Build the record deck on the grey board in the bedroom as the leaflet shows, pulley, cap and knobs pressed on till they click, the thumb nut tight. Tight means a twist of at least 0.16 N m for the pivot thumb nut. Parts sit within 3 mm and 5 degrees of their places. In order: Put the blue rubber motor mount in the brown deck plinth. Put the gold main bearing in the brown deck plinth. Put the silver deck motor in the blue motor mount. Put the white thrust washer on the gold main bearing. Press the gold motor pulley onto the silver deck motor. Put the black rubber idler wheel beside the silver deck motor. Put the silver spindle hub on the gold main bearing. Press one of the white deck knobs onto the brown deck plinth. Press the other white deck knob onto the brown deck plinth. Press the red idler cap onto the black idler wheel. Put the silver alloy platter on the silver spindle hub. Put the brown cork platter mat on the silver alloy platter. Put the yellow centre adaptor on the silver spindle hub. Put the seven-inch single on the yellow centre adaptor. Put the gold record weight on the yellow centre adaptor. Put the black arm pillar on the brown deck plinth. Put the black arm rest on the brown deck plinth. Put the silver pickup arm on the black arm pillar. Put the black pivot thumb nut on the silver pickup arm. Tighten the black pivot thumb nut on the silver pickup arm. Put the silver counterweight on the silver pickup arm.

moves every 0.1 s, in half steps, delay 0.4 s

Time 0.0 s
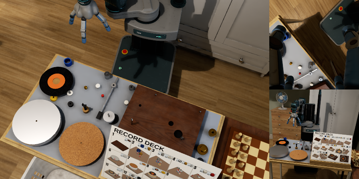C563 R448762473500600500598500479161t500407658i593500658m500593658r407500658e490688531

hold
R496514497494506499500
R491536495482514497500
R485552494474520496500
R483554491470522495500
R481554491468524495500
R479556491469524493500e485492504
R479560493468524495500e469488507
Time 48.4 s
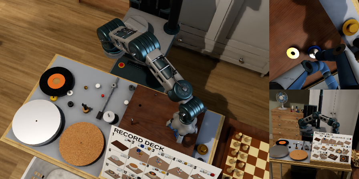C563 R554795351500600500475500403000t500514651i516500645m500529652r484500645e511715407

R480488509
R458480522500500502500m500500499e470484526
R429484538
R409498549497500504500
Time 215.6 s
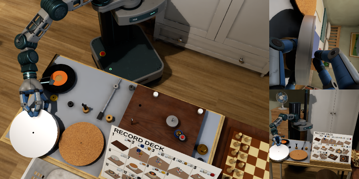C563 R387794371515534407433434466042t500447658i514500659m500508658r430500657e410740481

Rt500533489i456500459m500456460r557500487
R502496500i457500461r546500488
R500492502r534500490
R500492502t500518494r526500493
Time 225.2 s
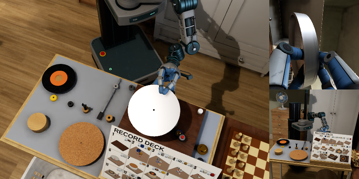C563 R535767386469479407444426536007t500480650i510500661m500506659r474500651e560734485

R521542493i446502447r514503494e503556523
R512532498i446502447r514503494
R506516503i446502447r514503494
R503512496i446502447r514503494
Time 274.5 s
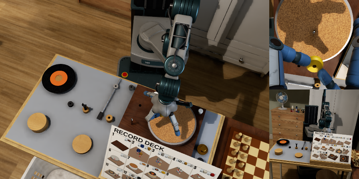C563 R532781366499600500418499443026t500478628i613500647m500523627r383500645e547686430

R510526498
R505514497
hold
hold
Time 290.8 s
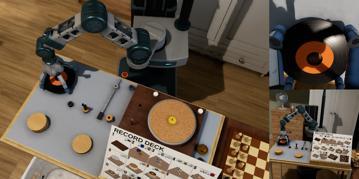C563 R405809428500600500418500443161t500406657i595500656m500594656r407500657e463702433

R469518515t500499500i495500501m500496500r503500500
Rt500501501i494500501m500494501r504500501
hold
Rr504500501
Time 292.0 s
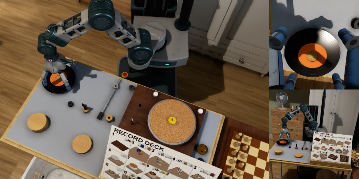C563 R409800425500600499418499443160t500408658i587500658m500587658r413500659e471697432

R483532505
R494524501
R500516502
R500508500
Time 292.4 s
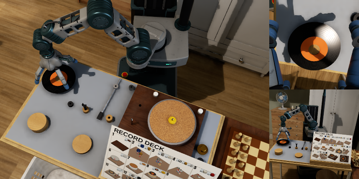C563 R406796427500600500418500443161t500393650i606500650m500605650r394500650e469697433

hold
hold
hold
R504518501
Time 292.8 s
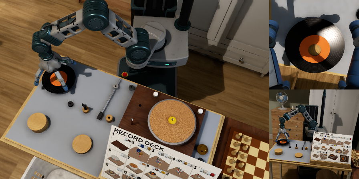C563 R404802428500600500418500443161t500393649i606500649m500606650r394500650e465699434

R506536499
R505544497
R502540498
R500534498
R498530500
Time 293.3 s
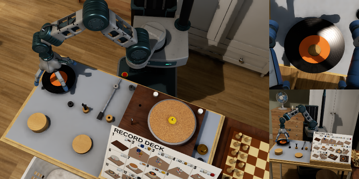C563 R404803428500600500418500443161t500393649i606500649m500606650r394500650e465700434

R500518500
R500506500
hold
Rt500506504i495500503m500494504r508500504
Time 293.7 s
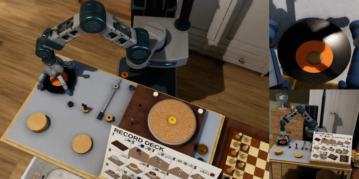C563 R404812428500600500418500443161t500393649i606500649m500606650r394500650e462703433

Rt500512508i489500507m500488508r514500508
Rt500512507m500488507
Rt500512505i490500506m500488505r510500505
Rt500507502i491500503r503500502
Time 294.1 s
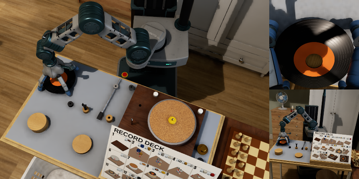C563 R404814428500600500418500443161t500393649i606500649m500606650r394500650e460704433

Rt500503502i499500501r502500501
Rt500505503i494500502m500490505r508500503
Ri495500502
Rm500490504
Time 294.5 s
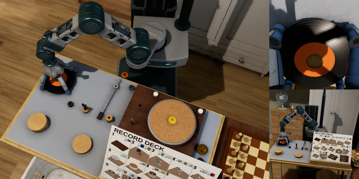C563 R404814428500600500418500443161t500405656i597500656m500596656r405500657e460704433

Rr506500502
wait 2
R504480501
R510458500
R529448494
R552454488
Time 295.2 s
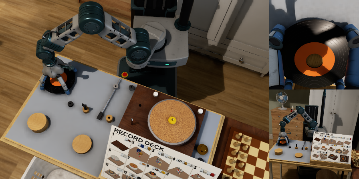C563 R404814428500600500418500443161t500405657i596500656m500595657r406500657e461704433

R576468481
R590480480
R594488480
R594490480
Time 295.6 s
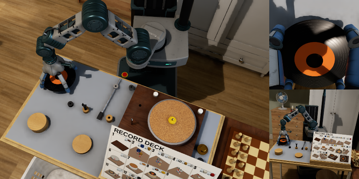C563 R406808428500600500418500443161t500405657i596500656m500595657r406500657e466700433

R596488481
R598486479
R603488477
R605488478
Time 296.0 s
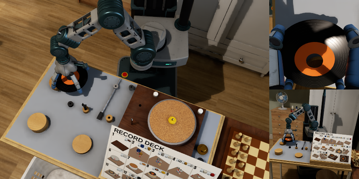C563 R425802423500600499418499443161t500405657i596500656m500595657r406500657e482693431

R603486476
R601484473
R596484468e593496502
R592484466e588500504
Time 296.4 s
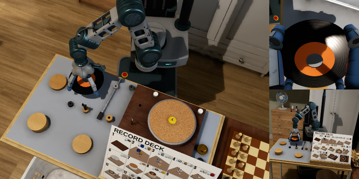C563 R443800419499600499418499443161t500405657i596500656m500595657r406500657e501688430

R593482464e584500509
R593484462
R595488460
R592492458
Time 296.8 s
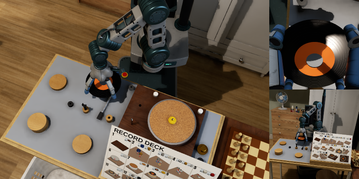C563 R467796413500600499418499443161t500405657i596500656m500595657r406500657e521686430

R586492455
R580490452
R577486447
R578482443
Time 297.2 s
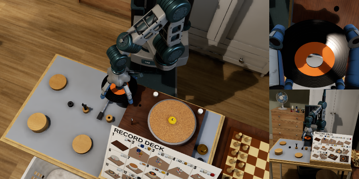C563 R487793405500600500418500443161t500405657i596500656m500595657r407500657e538685434

R580482442
R580486440
R583488438
R583486436e517506480
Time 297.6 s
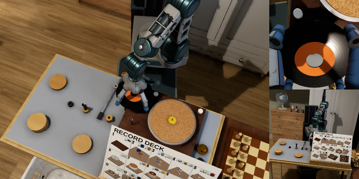C563 R503791396500600500418500443161t500405657i596500656m500595657r407500657e547685437

R583486436
R580486440
R573490445
R564498453
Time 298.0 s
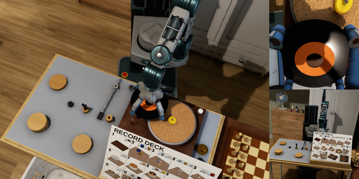C563 R522788382500600500418500443161t500405657i596500656m500595657r407500657e550685437

R546516467
R526532478
R510532489
R503524496
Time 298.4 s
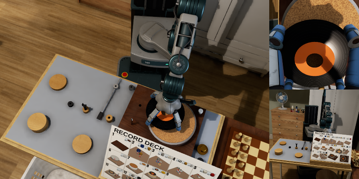C563 R539785369500600500418500443161t500405657i596500656m500595657r407500657e553687431

R500512500
hold
hold
R498500502
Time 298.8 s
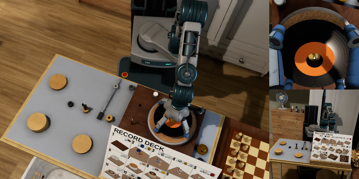C563 R546790363500600500418500443161t500405657i596500656m500595657r407500657e554689425

hold
R500506502
R502510502t500504501i497499502m500493503r504499502
R502508500t500501500i499500500m500498501r501500500
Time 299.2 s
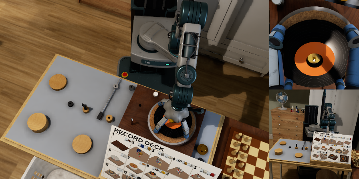C563 R546791363500600500418500443161t500405657i596500656m500595657r407500657e554689425

R500504500t500499499i501500500m500501500r499500500
Rt500497499i503500499m500503499r497500499
Rt500496498i504500498m500504498r496500498
hold
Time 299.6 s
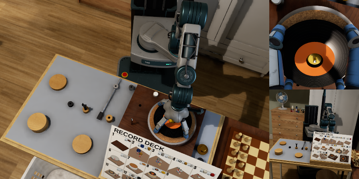C563 R546793364500600500418500443161t500405657i596500656m500595657r406500657e554689424

Rt500494496i506500496m500506496r493500496
Rt500494496m500506496r492500495
Rt500496497r494500497
Ri501500499m500502498r497500498
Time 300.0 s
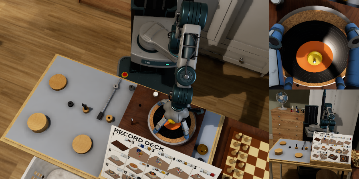C563 R546793364500600500418500443161t500402655i599500654m500598655r403500656e554689424

hold
hold
hold
hold
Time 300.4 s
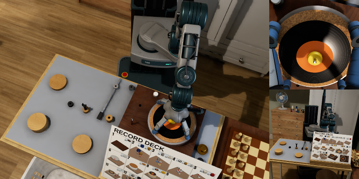C563 R546793364500600500418500443161t500396652i604500651m500603652r397500652e554689424

R500484500
R500470500
R500476500
hold
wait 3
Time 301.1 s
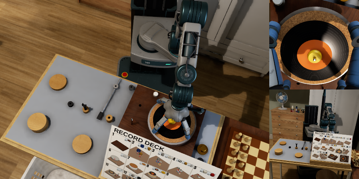C563 R546790364500600499418500443161t500396651i604500651m500604651r396500651e554689426

Rt500502501i498500501m500498501r502500501
Rt500505503i495500503m500495503r505500503
Rt500508505i492500505m500492505r508500505
Rt500508505i491500505m500491505r509500505
Ri493500504m500494504r507500504
Rt500503502
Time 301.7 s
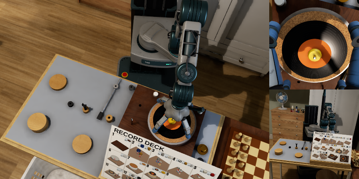C563 R546789364500600500418500443161t500397651i604500651m500603651r396500651e554688426

hold
hold
R500474500t500506500i493500500m500493500r506500500
R500444500t500512500i487500500m500487500r512500500
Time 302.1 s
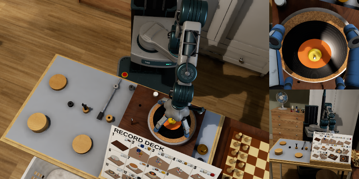C563 R546789364500600500418500443161t500405657i595500656m500595656r405500656e554688426

R502416502t500511500r512500500
R508404501t500511500i488500500m500488500r511500500
R536414502502504500500t500511500i488500500m500488500r511500500
R565438500502508500500t500511500i488500500m500488500r511500500
